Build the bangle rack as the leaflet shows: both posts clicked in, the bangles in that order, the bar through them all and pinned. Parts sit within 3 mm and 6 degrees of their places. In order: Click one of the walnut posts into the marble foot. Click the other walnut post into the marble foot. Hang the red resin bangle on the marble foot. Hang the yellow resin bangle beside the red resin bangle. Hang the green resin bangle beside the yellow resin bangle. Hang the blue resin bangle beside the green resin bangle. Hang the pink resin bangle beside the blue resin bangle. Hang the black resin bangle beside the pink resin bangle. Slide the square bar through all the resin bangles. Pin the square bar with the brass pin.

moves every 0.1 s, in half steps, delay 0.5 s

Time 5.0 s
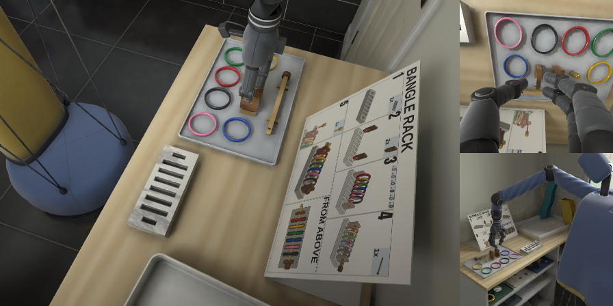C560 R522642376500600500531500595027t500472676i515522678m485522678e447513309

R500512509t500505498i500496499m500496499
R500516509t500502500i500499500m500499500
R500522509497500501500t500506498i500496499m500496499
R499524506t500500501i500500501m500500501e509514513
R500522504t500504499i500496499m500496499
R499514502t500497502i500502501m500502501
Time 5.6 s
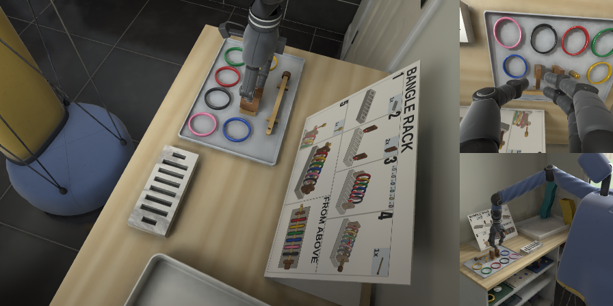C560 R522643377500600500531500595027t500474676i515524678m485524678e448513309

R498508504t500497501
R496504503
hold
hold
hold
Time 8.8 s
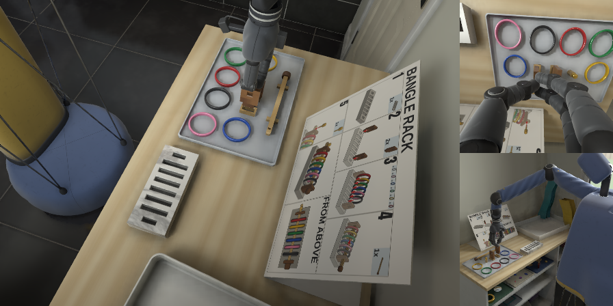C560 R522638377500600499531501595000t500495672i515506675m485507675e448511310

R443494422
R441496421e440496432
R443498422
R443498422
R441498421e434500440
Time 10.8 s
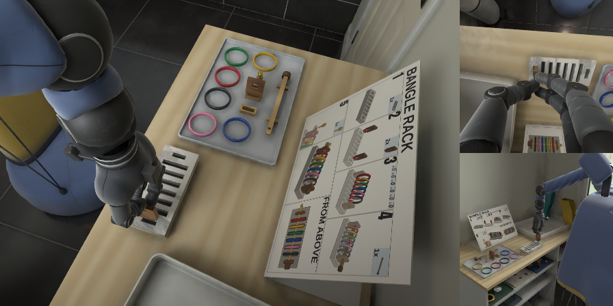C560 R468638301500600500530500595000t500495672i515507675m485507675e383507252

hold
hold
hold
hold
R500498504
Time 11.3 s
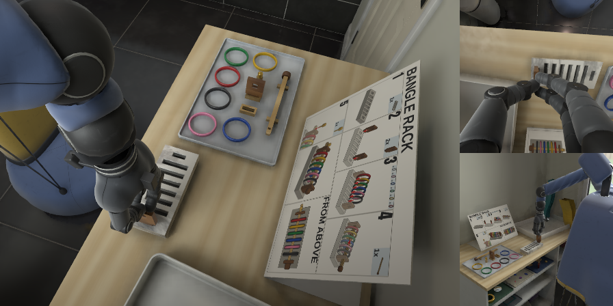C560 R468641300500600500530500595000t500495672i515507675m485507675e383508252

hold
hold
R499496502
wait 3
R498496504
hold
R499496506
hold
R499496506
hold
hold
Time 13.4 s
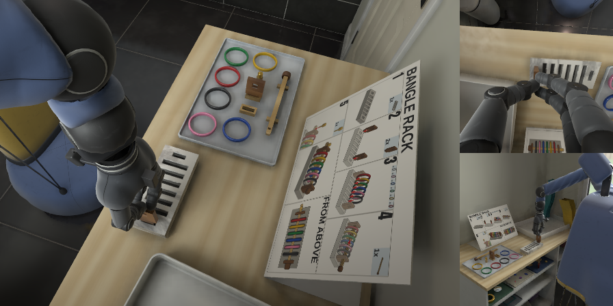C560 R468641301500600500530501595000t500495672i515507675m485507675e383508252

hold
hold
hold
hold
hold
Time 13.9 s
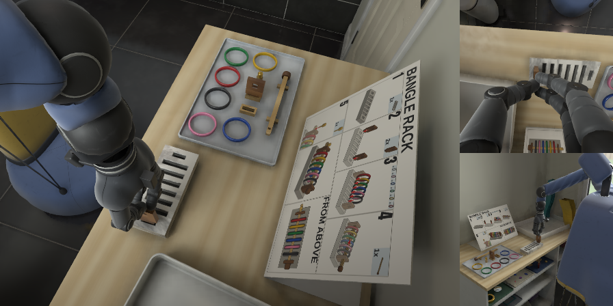C560 R468641301501600500530499595000t500495672i515507675m485507675e382509251

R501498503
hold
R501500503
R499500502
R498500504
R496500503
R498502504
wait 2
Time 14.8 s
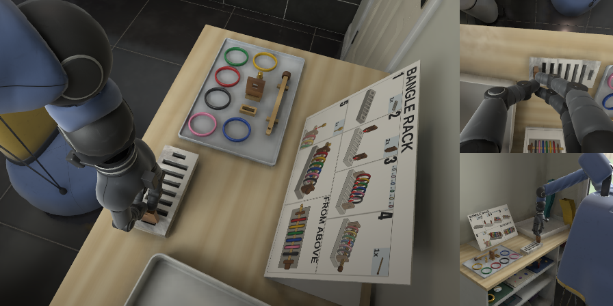C560 R468641301501600501530499595000t500495672i515507675m485507675e382509251

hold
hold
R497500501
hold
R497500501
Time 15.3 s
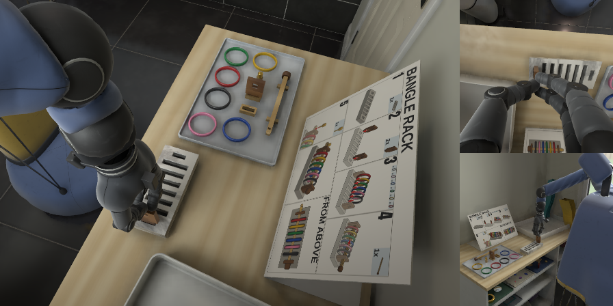C560 R468642301501600500530499595000t500495672i515507675m485507675e383509251

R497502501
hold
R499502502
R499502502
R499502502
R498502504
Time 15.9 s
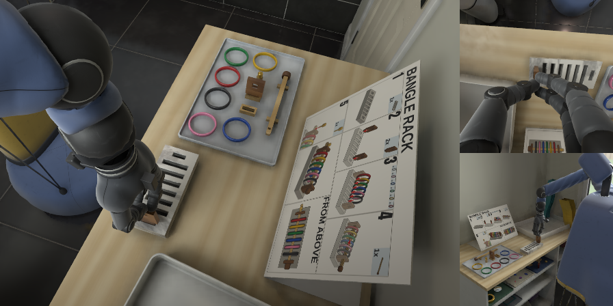C560 R468642301501600500530499595000t500495672i515507675m485507675e382509251

R498502504e498522495
R499502502e496530491
R499502502
Re498518495
R498498504
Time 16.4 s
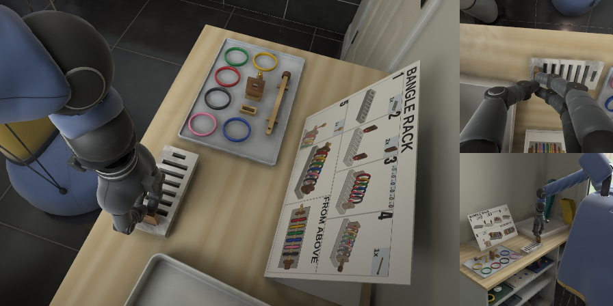C560 R468644300501600501530499595000t500495672i515506675m485507675e382510251

hold
hold
hold
hold
hold
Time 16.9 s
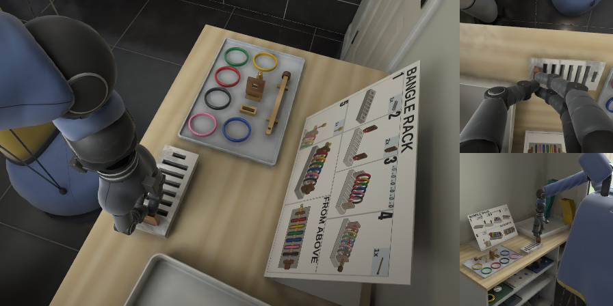C560 R468645301501600501530499595000t500495672i515506675m485507675e382515250

R496500503
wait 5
R496502503
R496504503
R496504503501500503500
R496504503
R496506503
hold
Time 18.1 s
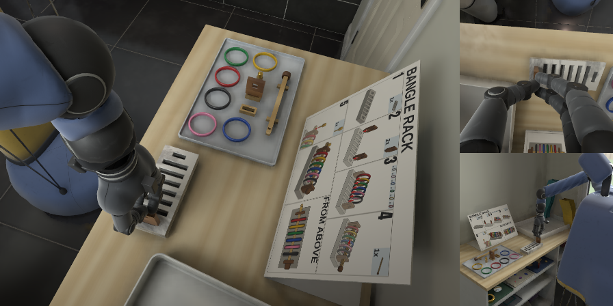C560 R468645301502600500530499595000t500495672i515506675m485507675e381515249

R496508503
hold
R496510503
hold
hold
hold
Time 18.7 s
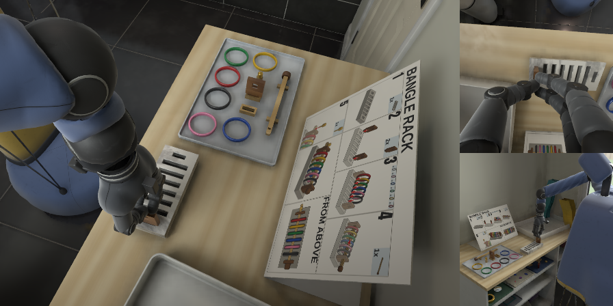C560 R468645301501600501530499595000t500495672i515506675m485507675e382515249

hold
R496512503
hold
R496514503
R496516503
hold
R496518503
R496520503
R496520500
hold
R496522500
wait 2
R496520500
R496518500
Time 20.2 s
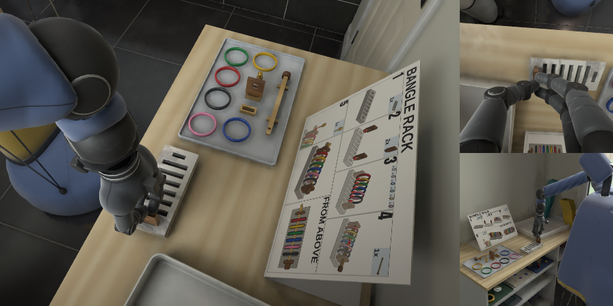C560 R468645301501600501530499595000t500494672i515506675m485507675e382516250

R496516500
R495514502
R495510502
R495506502
R495502502
R496498503
R496496503
R496494503
R496492503
R496490503
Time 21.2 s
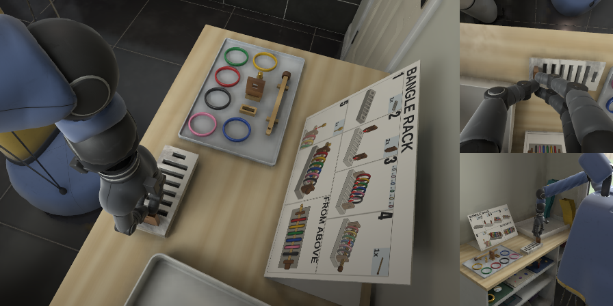C560 R468645301501600501530499595000t500494673i515506675m485507675e382516250

hold
Ri500484492
hold
hold
R499496502
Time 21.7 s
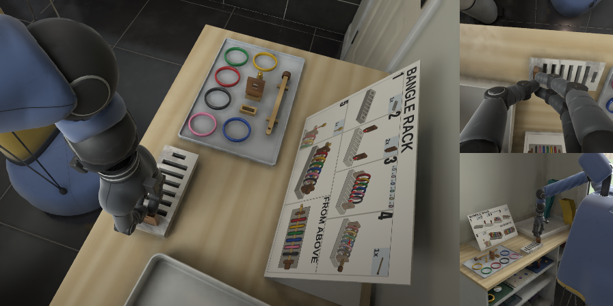C560 R468645301501600501531499595000t500495673i515506675m485507675e382516249

hold
R499496502
R499496502
R499496502t500512493i500490495m500490495
Rt500498500i500502500m500501500
R499496502t500488504i500509503m500509503
Rt500486504i500510503m500510503
Rt500489503
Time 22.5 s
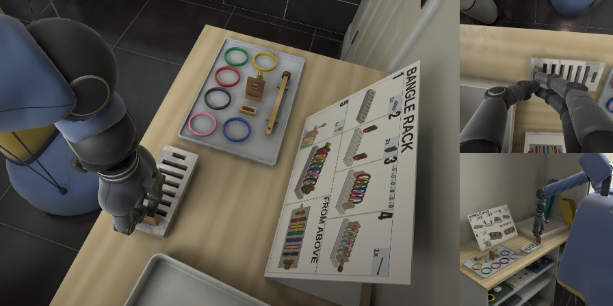C560 R468645301500600501531499595000t500495673i515506675m485507675e382516249

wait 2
Rt500496500i500505500m500505500
Rt500493500i500508500m500508500
R499496502
Ri500505500
Rm500502500
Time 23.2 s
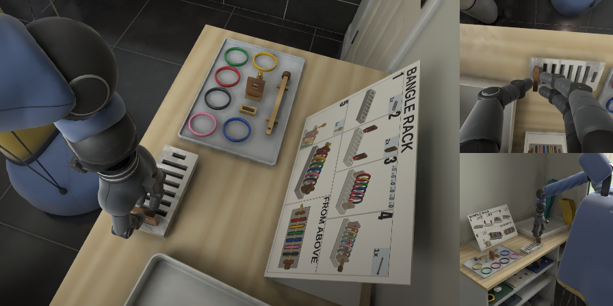C560 R468645300501600501530499595012t500481676i515516678m485516678e382516249

hold
R498496504
R496494503
hold
R498494504
hold
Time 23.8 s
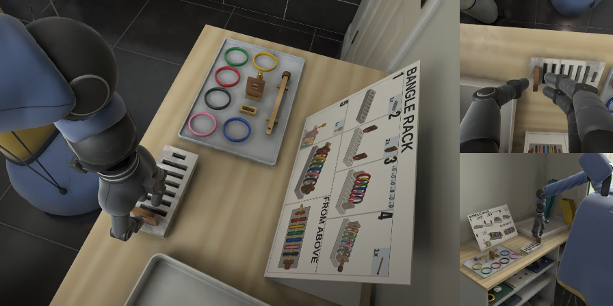C560 R468645300501600501530499595027t500475676i515524678m485524678e382516249

hold
R499498502
hold
R499492502e497494501
R498482504
R498466504
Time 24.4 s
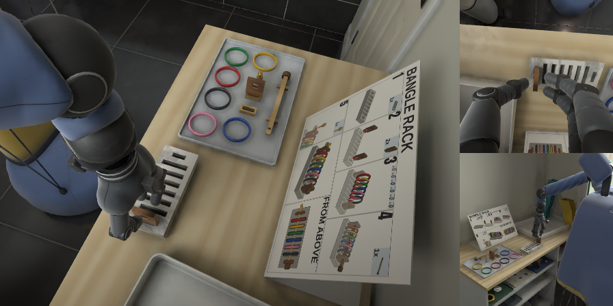C560 R468644301501600501530499595028t500474676i515525678m485524678e381515249

R503454508
R514456530
R531464554e544480524
R545480572
R551494581
R550502583e579500544
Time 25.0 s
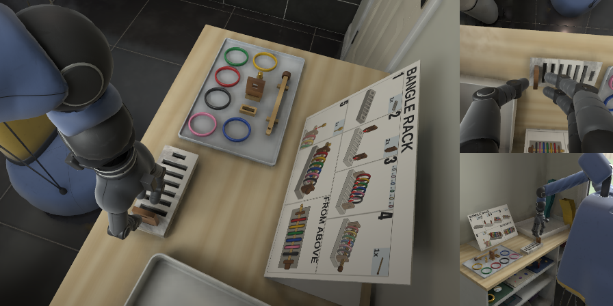C560 R468642300501600501530499595028t500474676i515525678m485524678e381513250

R550498583
R551496581
R552498584e574504553
R554498585
R551498586498500499500
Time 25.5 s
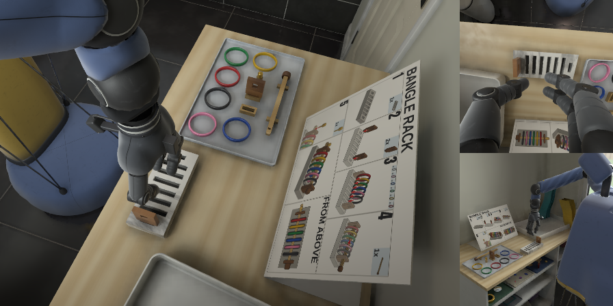C560 R475634312501600501530499595028t500474676i515525678m485524678e393509257

R552498584e570506562
R554496585
R551494586
R549496585e559508565
R548498587
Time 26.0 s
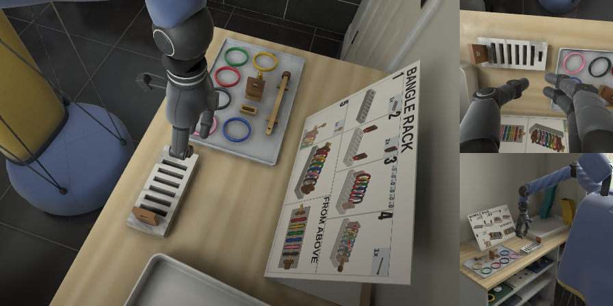C560 R491635336500600501530499595028t500474676i515525678m485524678e414508271

R549498589
R548498587e554510574
R548500582
R549498581
R547500580500500500500e546512579
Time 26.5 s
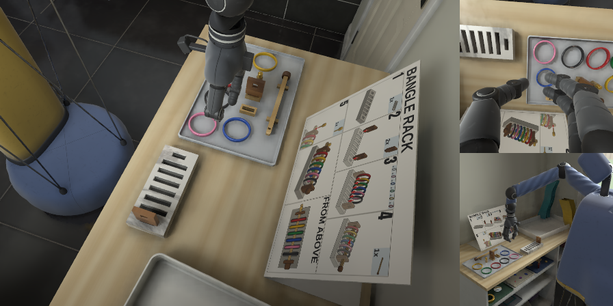C560 R506634358500600500531500595028t500474676i515525678m485524678e432509289

R540512567
R529524548
R514530525
R505528507
R499522502
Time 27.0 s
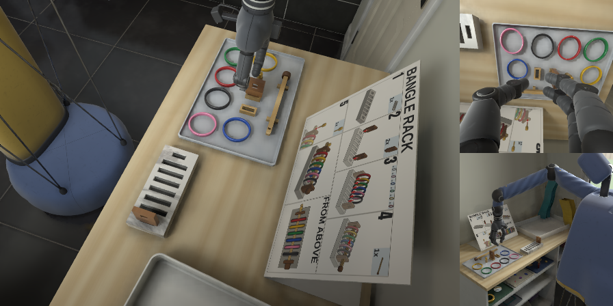C560 R519635380500600500531500595028t500474676i515525678m485524678e447511309

R496512503
R498502504
hold
hold
hold
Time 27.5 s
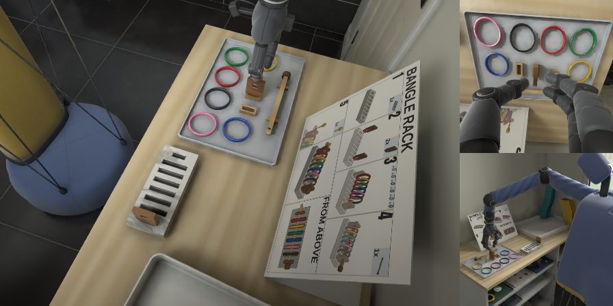C560 R526641390499600500531500595028t500474676i515525678m485524678e453516320

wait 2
R497502501
R497506501m500499500
R497512501t500503499i500497499m500497499
R497518501t500502500i500498500m500498500
R497526501t500503499i500497499m500497499
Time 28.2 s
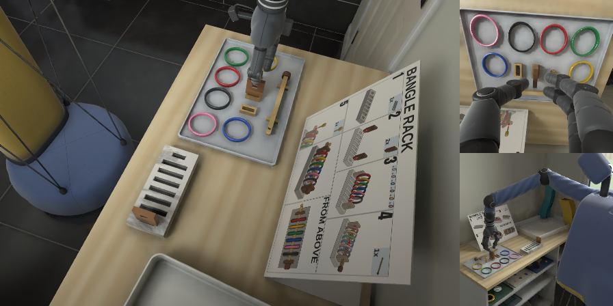C560 R526643390500600500531500595028t500474676i515525678m485524678e454517320

R497528501500502500500t500507498i500494498m500494498
R497530501t500499500i500500501m500501500e506520505
R497528501t500498501i500501501m500502501
R496524503t500496502
R497524501i500501500
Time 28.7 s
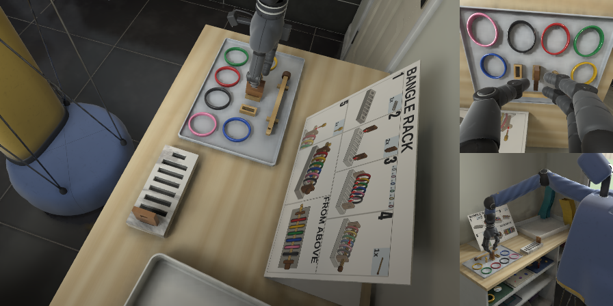C560 R526646390500600500531500595024t500476676i515523678m485523678e454519319

R499516502
R499508502
hold
hold
hold
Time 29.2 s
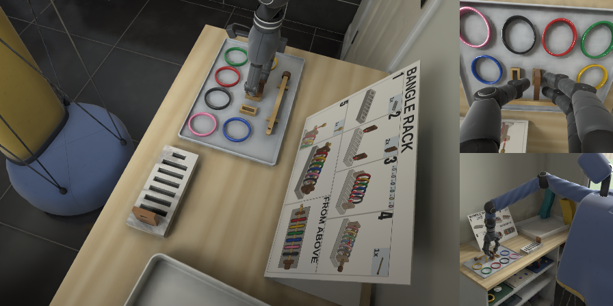C560 R526654390500600500531500595023t500477676i515522678m485522678e455524320

R498498504t500505500i500495500m500495500
hold
Rt500505500m500495500
Rt500505500i500495500m500495500
Rt500505500i500495500m500495500
Rt500505500i500495500m500495500
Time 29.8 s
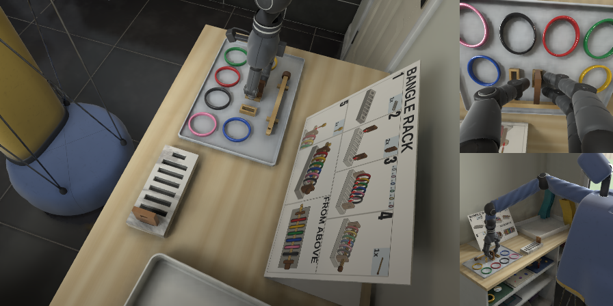C560 R526657390500600500531500595024t500476677i515522678m485522678e455526320

Rt500505500i500495500m500495500
Rt500504498i500497499m500497499
Rt500511495i500492496m500492496
Rt500517491i500487493m500487493
Rt500519491i500486494m500485493
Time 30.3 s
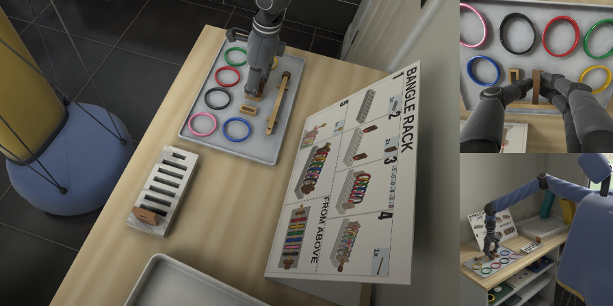C560 R526657390500600500531500595009t500484677i515515678m485515678e455526320

hold
hold
R499496502i500486494
R499494502
R499490502
R498486504
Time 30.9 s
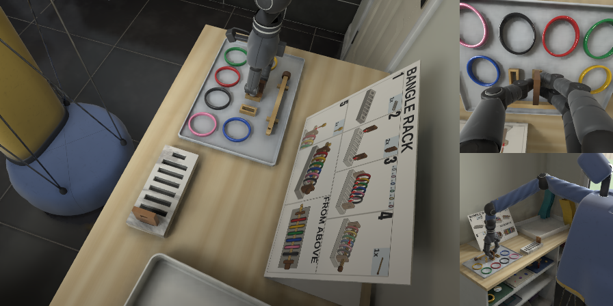C560 R526657390500600500531500595005t500486676i515513677m485513678e455526320

R498484504
R499482502
R499482502
R499482502
R498484504
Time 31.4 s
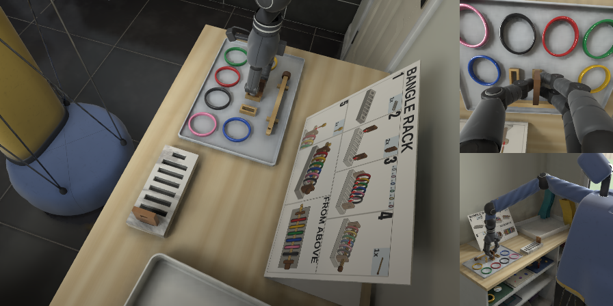C560 R526656390500600500531500595004t500486676i515513677m485513678e455526320

R498486504
R498490504
hold
R499496502
hold
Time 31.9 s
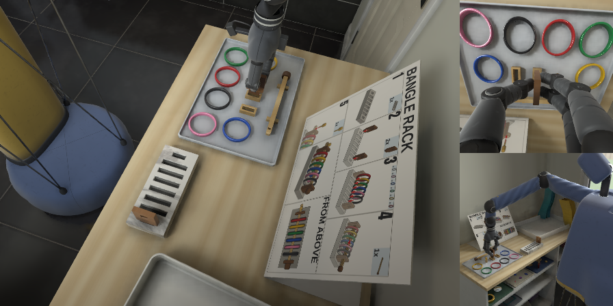C560 R526652390500600500531500595004t500486676i515513677m485513678e455523319

hold
R498492504
R499484502
R496468498
R489458490e490474488
R470468467
R445486444
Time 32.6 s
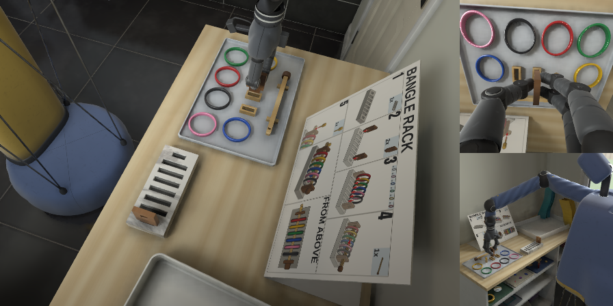C560 R526650390500600500531500595004t500486676i515513677m485513678e454522319

R437496430e457494420
R437498430
R437498430
R435500429500500500500e446496424
R435496429
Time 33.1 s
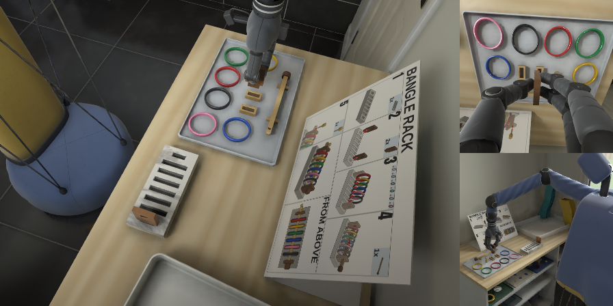C560 R523643387500600500531500595004t500486676i515513677m485513678e451517315

R435494429
R434496431501500503500e438498431
R434498431
R436496432
R438496436500500500500e435500438
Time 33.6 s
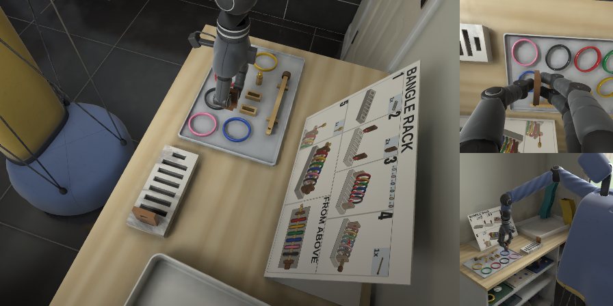C560 R506643367501600500531500595004t500486676i515513677m485513678e438515294

R450508448
R465518462
R482524482
R496520496
R498514504
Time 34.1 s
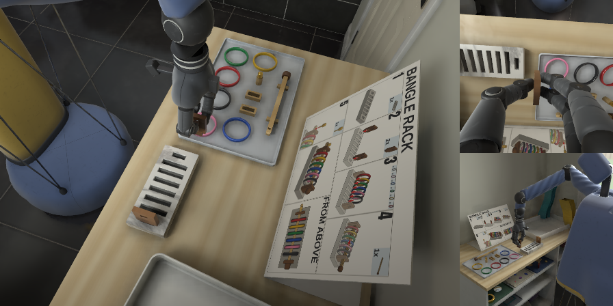C560 R488643348501600501531499595004t500486676i515513677m485513678e420514275

R498506504
hold
R499498502
hold
hold
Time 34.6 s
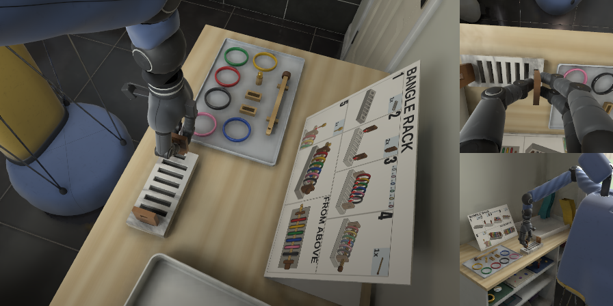C560 R480648339501600501531499595004t500486676i515513677m485513678e412516267

R499498502
R499500502
R496502503
R496504503
R497504501
R497504501500498500500
R497504501
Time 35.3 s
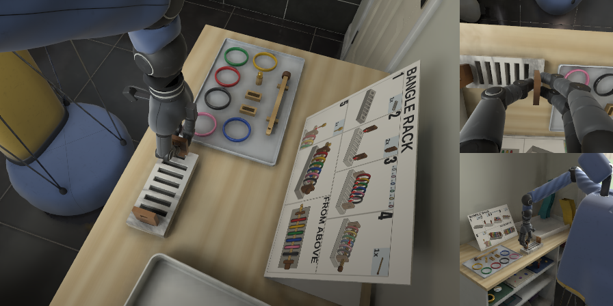C560 R480649339501600501531499595004t500486676i515513677m485513678e413517267

R497504501
R496502503
R498500504e500500500
hold
hold
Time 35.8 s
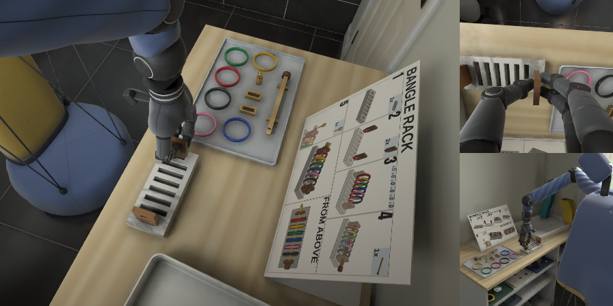C560 R480651339501600501531499595004t500486676i515513677m485513678e413518267

hold
Rt500525487i500479491m500479491
Rt500527485i500478489m500477489
Ri500477489
R498498504t500527485
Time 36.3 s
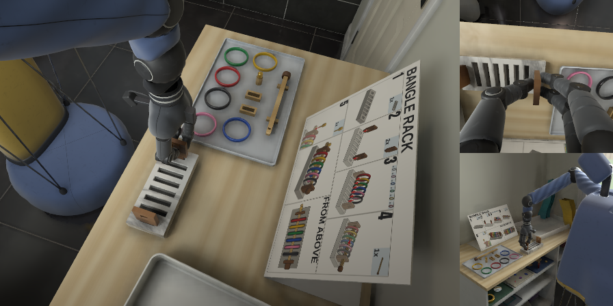C560 R480652339501600501531499595004t500486676i515513677m485513678e413518267

R498500504
R498502504
R499504502
R499506502
R498508504
R496510503
R496512503
